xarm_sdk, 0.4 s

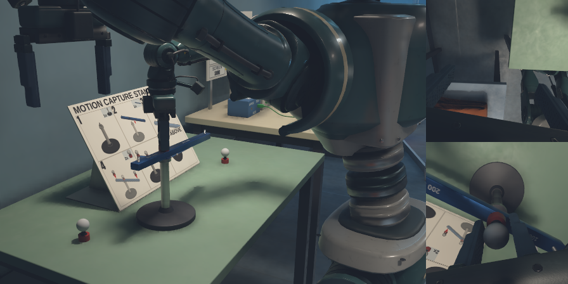R 449 70 198, 0 0 -100, -78 63 0, 34. L 295 414 388, 0 0 -100, 0 -100 0, 110. Base. Camera -262 786 507, 59 -75 -29, -79 -62 0
right.set_servo_cartesian([448.7, 70.0, 197.8, -179.9, -0.1, -129.0])
right.set_gripper_position(261)
left.set_servo_cartesian([295.4, 413.9, 388.1, -180.0, 0.0, 0.0])
left.set_gripper_position(850)
base.move(0.0, 0.0, 0.0)

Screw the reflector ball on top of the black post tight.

right.set_servo_cartesian([448.8, 69.9, 196.9, -180.1, 0.0, -72.2])
left.set_servo_cartesian([295.5, 413.9, 388.1, -180.0, 0.0, 0.0])
base.move(0.0, -0.1, 0.0)
